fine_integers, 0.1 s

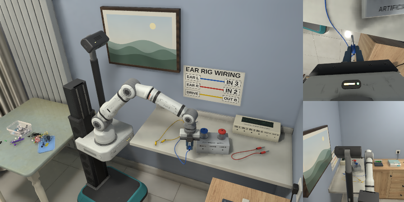R 679 82 122, 0 0 -100, 91 42 0, 13. Base. Camera 1162 -927 1144, -50 69 -53, 83 56 -6
67882,8216,12233,-16899,-26474,8,1277,0,0,0

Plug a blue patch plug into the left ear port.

68390,8323,11904,-16898,-26466,9,0,0,0,0
